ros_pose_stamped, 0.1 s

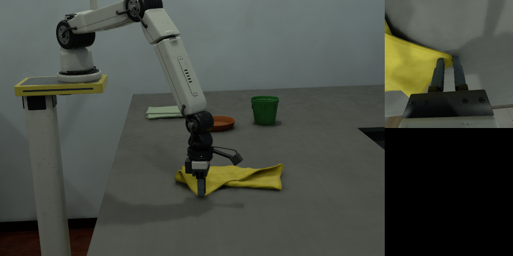R 465 -339 14, 0 0 -100, -19 -98 0, 15. Camera 396 -1712 571, 3 96 -27, 100 -4 -3
pose: {position: {x: 0.4645, y: -0.3390, z: 0.0139}, orientation: {x: 0.996, y: -0.093, z: 0.001, w: 0.001}}
gripper: {position: 0.0150}

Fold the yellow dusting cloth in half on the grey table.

pose: {position: {x: 0.4649, y: -0.3335, z: 0.0115}, orientation: {x: 0.996, y: -0.094, z: 0.001, w: 0.002}}
gripper: {position: 0.0099}
